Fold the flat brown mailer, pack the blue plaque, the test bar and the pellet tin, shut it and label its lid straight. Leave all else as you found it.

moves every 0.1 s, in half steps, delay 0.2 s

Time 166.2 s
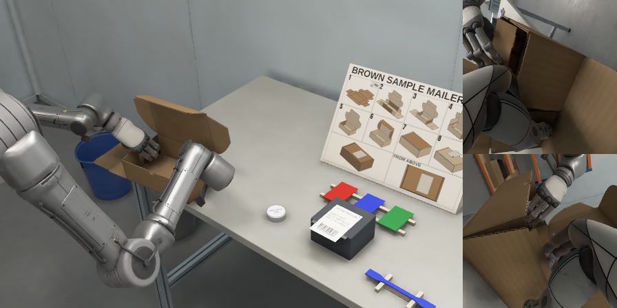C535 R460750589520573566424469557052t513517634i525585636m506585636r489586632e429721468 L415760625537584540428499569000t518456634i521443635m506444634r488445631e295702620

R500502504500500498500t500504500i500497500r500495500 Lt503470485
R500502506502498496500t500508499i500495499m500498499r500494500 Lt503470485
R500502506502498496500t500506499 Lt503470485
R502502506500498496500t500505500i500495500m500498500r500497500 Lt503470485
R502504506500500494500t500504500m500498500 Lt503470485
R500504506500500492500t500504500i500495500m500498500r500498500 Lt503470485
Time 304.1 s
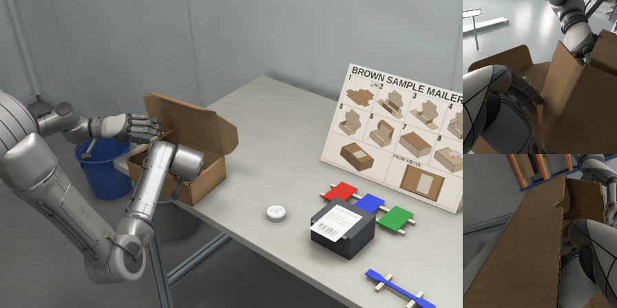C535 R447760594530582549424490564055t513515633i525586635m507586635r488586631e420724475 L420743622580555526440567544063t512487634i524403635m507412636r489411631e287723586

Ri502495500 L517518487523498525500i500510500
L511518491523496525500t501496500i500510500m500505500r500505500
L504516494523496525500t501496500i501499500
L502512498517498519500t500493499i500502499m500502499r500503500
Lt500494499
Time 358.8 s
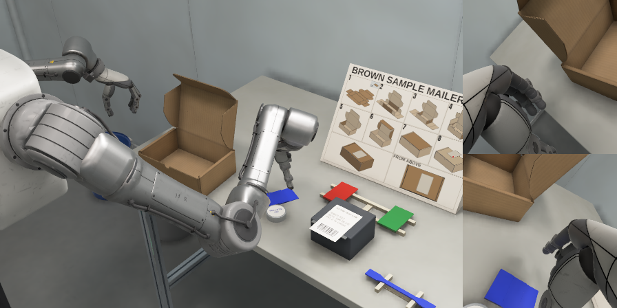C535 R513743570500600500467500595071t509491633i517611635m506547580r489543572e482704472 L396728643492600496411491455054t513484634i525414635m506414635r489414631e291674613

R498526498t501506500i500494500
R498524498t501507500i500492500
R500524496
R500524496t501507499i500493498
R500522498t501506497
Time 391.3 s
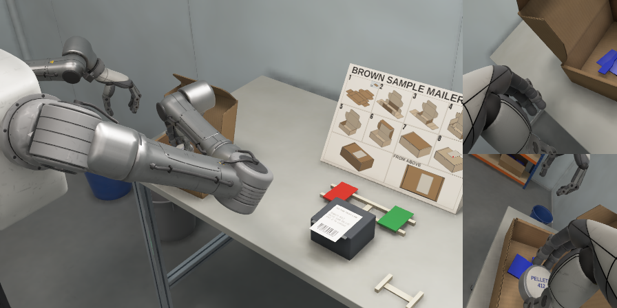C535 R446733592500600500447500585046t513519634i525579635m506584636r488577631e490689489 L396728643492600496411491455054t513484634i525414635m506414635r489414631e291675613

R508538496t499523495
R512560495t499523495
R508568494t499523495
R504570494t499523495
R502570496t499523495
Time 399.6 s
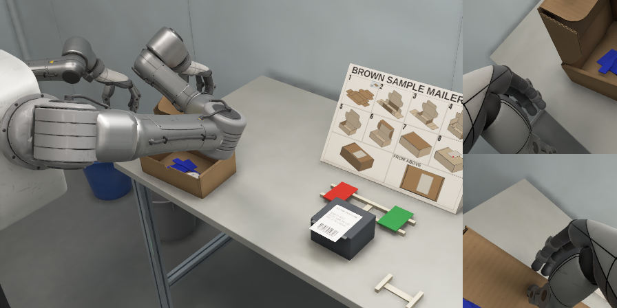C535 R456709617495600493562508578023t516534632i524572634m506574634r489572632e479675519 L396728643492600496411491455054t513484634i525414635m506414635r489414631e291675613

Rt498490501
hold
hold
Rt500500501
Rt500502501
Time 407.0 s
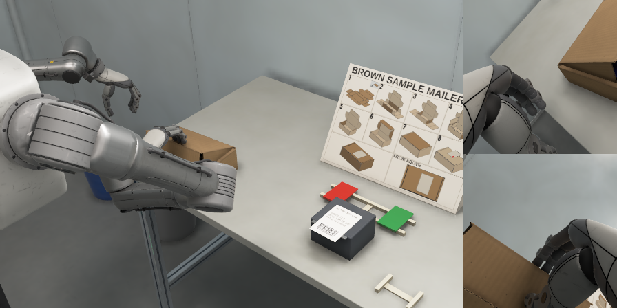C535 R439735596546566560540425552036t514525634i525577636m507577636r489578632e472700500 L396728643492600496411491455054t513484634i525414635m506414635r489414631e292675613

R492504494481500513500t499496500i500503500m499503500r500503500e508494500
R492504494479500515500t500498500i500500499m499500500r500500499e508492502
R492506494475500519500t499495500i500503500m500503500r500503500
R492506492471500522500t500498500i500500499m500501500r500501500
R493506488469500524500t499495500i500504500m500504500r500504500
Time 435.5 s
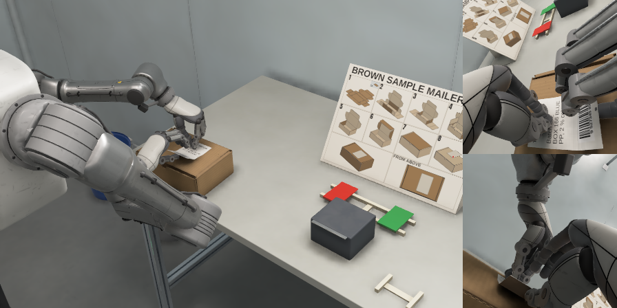C535 R442736596554558561538418543024t515529635i525569636m507569635r489570631e462712490 L451742612501600500401501516000t519447632i525441637m505453631r489445632e339690614

R502498500t500499499 L483482479t502478488
R502498500 L476486469t502478488
R502500500 L481500477t502478488
L492514492t502478488
L500522498t502478488
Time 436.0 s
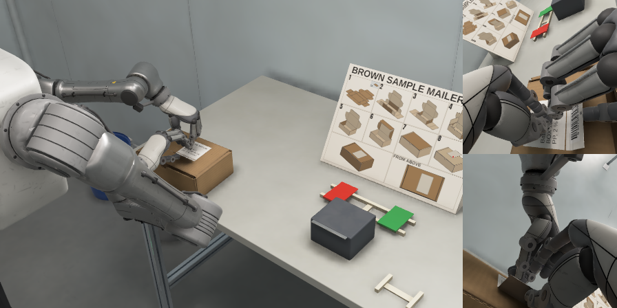C535 R442736597554558561538418544024t515529634i525569636m507569635r489570631e462712490 L447740608500600500401500516000t519447632i525441637m505453631r489445632e336691614

Rt500501500 L502518498t502478488
L500512498t502477487
Lt502477487
Lt502477487
Rt500501500 Lt502477487
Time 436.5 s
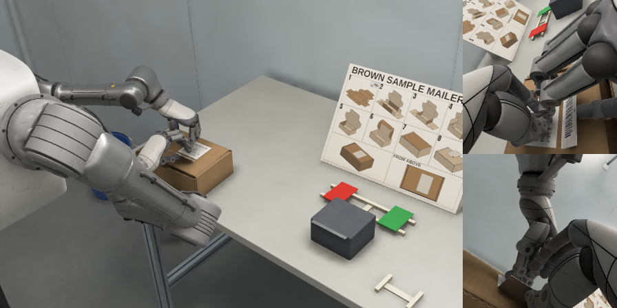C535 R442736597554558561538418543025t515528634i525569636m507569635r489570631e462712490 L447742608501600500401501516000t519448632i525442636m505453631r489445632e335692613

Rt500501500 Lt502477487
L498512498t502477487
Lt502477488
R498498494 Lt502477488
R495498490 Lt502477488
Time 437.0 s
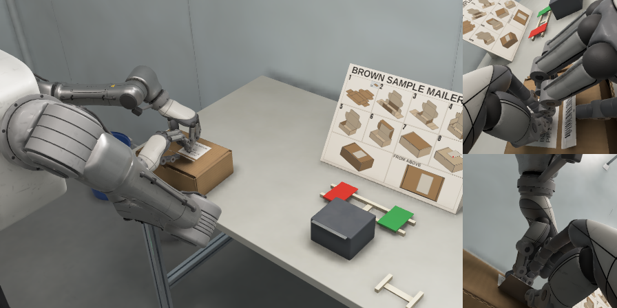C535 R442736597554558561538418543023t515529634i525569636m507569635r489570631e462712490 L447742608501600500401501516000t519448631i525442636m505453631r489445632e335692613

R493496488 Lt502477487
R493494486 Lt502477487
R491494485 Lt502477487
R489496483t501504499 Lt502477488
R487496485 Lt502477488
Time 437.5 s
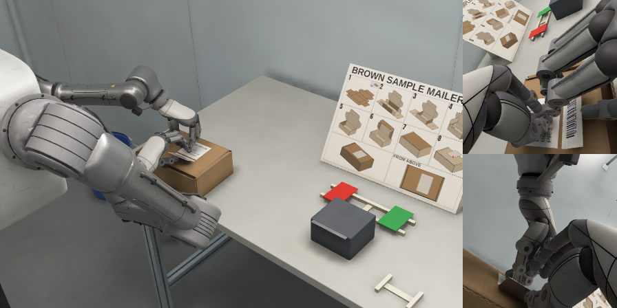C535 R441736595554558561538418543026t515527635i525569636m507569635r489570631e462713489 L447742608501600499401501516000t519448631i525442636m505453631r489445632e335692613

R489494485 Lt502477488
Rt501504499 Lt502477488
Lt502477488
Lt502477488
Rt500501500 Lt502477488
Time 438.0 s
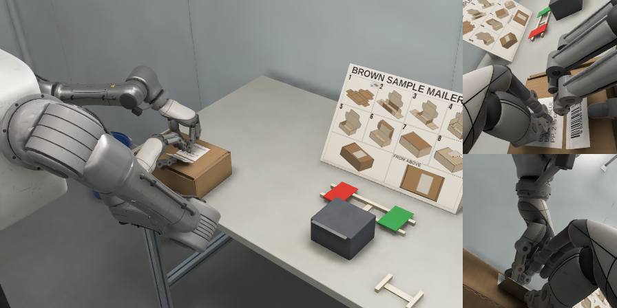C535 R440736593555557561538418543024t515529635i525569636m507569635r489570631e461713488 L447742608501600499401501516000t519448632i525442636m505453631r489445632e335692613

R500500498 Lt502477487
R498500496t500501500 Lt502477487
R496498494 Lt502477487
R496498494 Lt502477488
R496498494 Lt502477488
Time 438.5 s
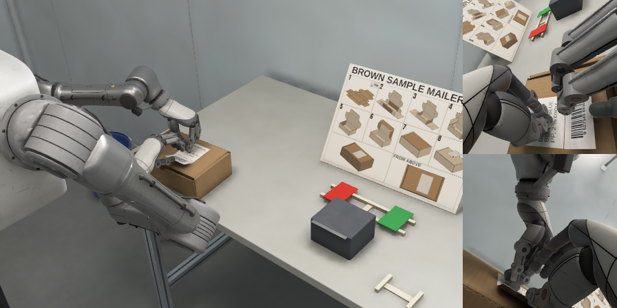C535 R439736592554558561538418543022t515531634i525569636m507569635r489570631e461714488 L447742608501600499401501516000t519448631i525442636m505453631r489445632e335692613

R496498494 Lt502477488
R496498494 Lt502477487
Lt502477487
Lt502477487
R500498498 Lt502477488
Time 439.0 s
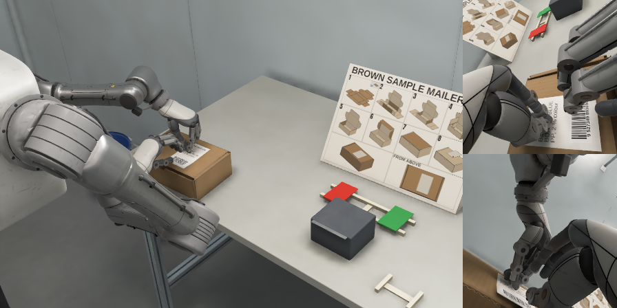C535 R438736591554558561538418543021t515532634i525569636m507569635r489570631e461714487 L447742608501600499401501516000t519448631i525442636m505453631r489445632e335692613

Lt502477488
R497492488 Lt502477488
R486474459e509502482 Lt502477487
R482458429e518502465 L498508500t502477487
R495450410e531500448 L498496498t502477487
R513452403e541496438 L495486490t502478488
R523454401e544492434 L480484469t502478488
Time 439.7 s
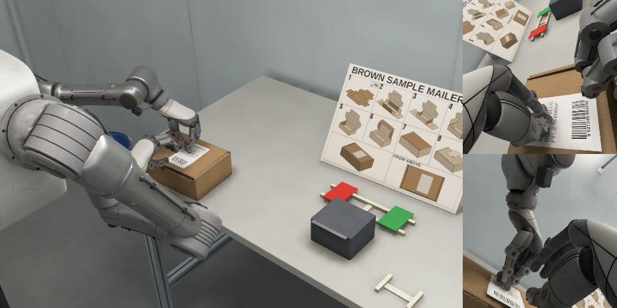C535 R435730581554558561538418544021t515532634i525569636m507569635r489570631e465715480 L447742608501600499401501516000t519447631i525441637m505453631r489445632e335692613

R521460413e530498432 L470490458t502478488
R511474447e510502454 L476502469t502478488
L489514485t502478488
L498520498t502478488
L500518500t502478488
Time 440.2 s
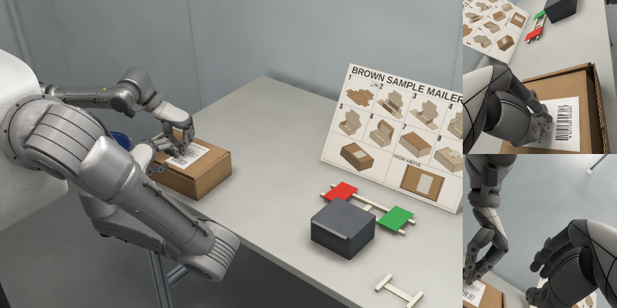C535 R439721562554558561538419544021t515532634i525569636m507569635r489570631e471714467 L443740602500600500401500516000t519447631i525441637m505453631r489445632e331693612

L500510498t502478488
L498506498t502478488
L500496498t502478488
L496488494t502478488
L483484477t502478488
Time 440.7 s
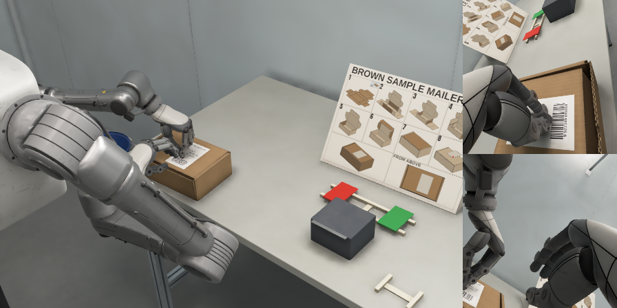C535 R439721562554558561538418543021t515532634i525569636m507569635r489570631e471714467 L443742602500600500401501516000t519447631i525441637m505453631r489445632e331694611

L474490465t502478488
L481504473t502478488
L493514490t502478488
L500518498t502478488
L502516500t502478488
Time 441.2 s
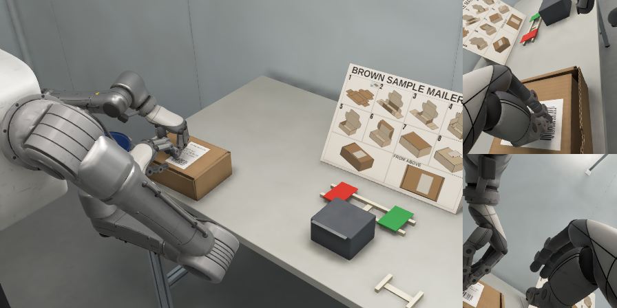C535 R439720562554558561538418543021t515532634i525569636m507569635r489570631e471714467 L439741597500600500401500516000t519447631i525441637m505453631r489445632e328695610

Lt502478488
Lt502478488
Lt502478488
Lt502478488
Lt502477488
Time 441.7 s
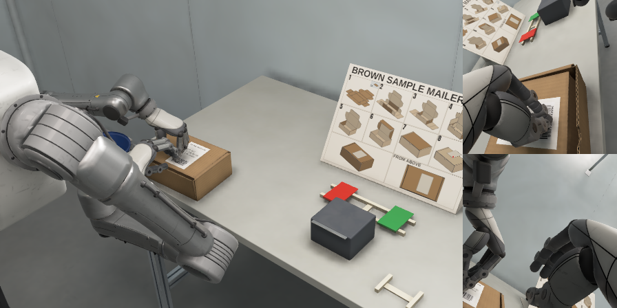C535 R439721562554558561538418543021t515532634i525569636m507569635r489570631e471714467 L439742597501600500401501516000t519447631i525442636m505453631r489445632e328696609

Lt502477488
L498498500t502479489i495521491m500501500
L494460506t501488494i497514494m501497501r500499500
L485424513t499502501i498505498m501492503r500497500
L464420530t497514503i498496500m501488503r500493500
L443438545t498510503i499501499m501491503r500498500
L433454556t498512503i500497500m500490503r500496500
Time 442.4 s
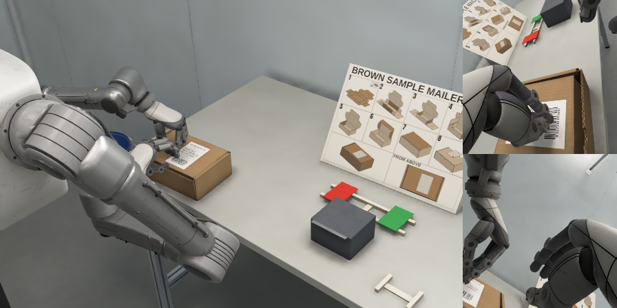C535 R440721563554558561538418544021t515532634i525569636m507569635r489570631e471714467 L438735599500600500401500516000t519448631i527441637m506451632r489443631e327692612

L433458560t499505501i499499499m500496501r500499500
L433462560t499505500i499495499m500495500r500496500
L433464560t500501500i499499499m500499500r500499500
L435464561t499504500i500496500m500496500r500496500
L447468553t499506500i500494500m500494500r500494500
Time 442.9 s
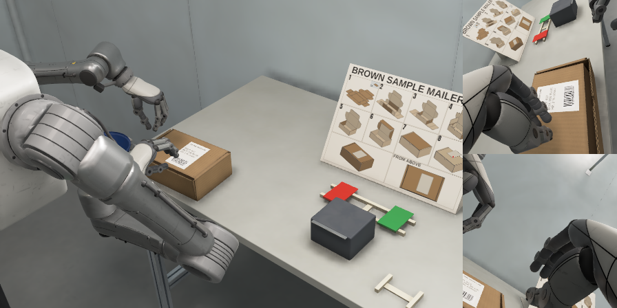C535 R439721563554558561538418544021t515532634i525569636m507569635r489570631e471714467 L422723613500600500401500516006t517461634i525439635m506439635r489438631e310678619

L470482530t499509499i500491500m500491500r500491500
L490494507t498510499i500490500m500489500r500490500
Lt498511500i500489500m500489500r500489500
Lt499508500i500492500m500492500r500492500
Lt499505500
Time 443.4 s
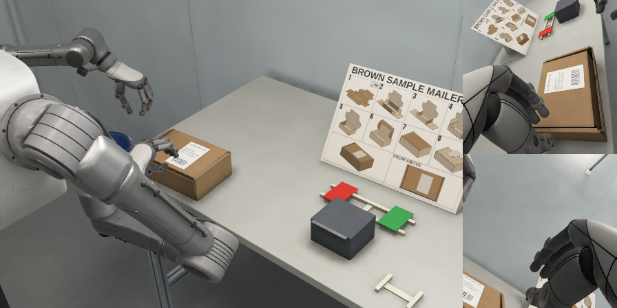C535 R439721563554558561538418544021t515532634i525569636m507569635r489570631e471714467 L411717623500600500401500516026t515470634i525428635m506428635r489427631e300667620

L500498498
R500498496t500498500i500503500m500503500r500503500 L498496498t500502500i500499500m500499500r500499500
R503494490t499494500i500506500m500506500r500506500 L492490498t499504500i500495500m500495500r500495500
R503488484t500498500i500502500m500502500r500502500 L484482497t500502500i500497500m500497500r500497500
R501486482t499496500i500503500m500503500r500503500 L480480497t499505500i500495500m500495500r500495500
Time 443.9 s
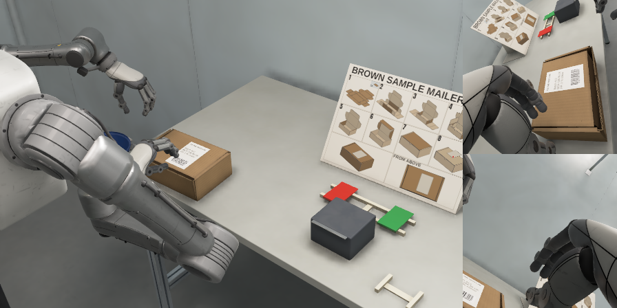C535 R439721563554558561538418544022t515531634i525570636m507570635r489571631e471714467 L411717623500600500401500516042t514479634i525420635m506420635r489419631e300667620

R501486482t500498500 L480482497t500502500i500498500m500498500r500498500
R503486482t499495500i500505500m500505500r500505500 L480482499t499505500i500496500m500496500r500496500
R503486482t500499500i500501500m500501500r500501500e497504480 L480482499t500502500i500499500m500499500r500499500
R503488482t499496500i500504500m500504500r500504500e497504480 L480482499t499505500i500496500m500496500r500496500
R503488480t500498500i500502500m500502500r500502500 L480482497t500502500i500498500m500498500r500498500
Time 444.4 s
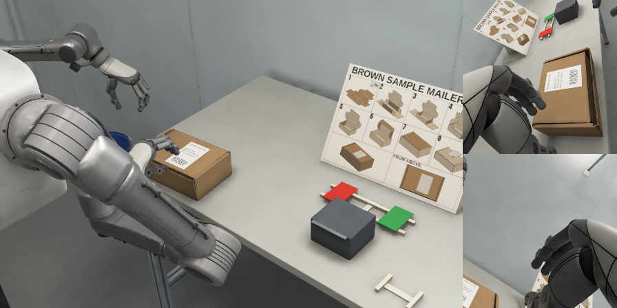C535 R440718559554558561538418544034t514526634i525576636m507576635r489577631e472714464 L407713624500600500401500516054t513484634i525414635m507414635r489413631e295663620

R503488480t499495500i500505500m500505500r500505500 L480482499t499504500i500495500m500495500r500495500
R501488482t500499500i500501500m500501500r500501500 L482484499t499506500i500493500m500493500r500493500
R501488482t499496500i500504500m500504500r500504500e499502484 L490490497t498509500i500491500m500491500r500491500
R503486482t500499500i500501500m500501500r500501500e495504480 Lt498511500i500490500m500490500r500490500
R503486480t499495500i500504500m500504500r500504500e499502482 L500498496t498511500i500490500m500490500r500490500
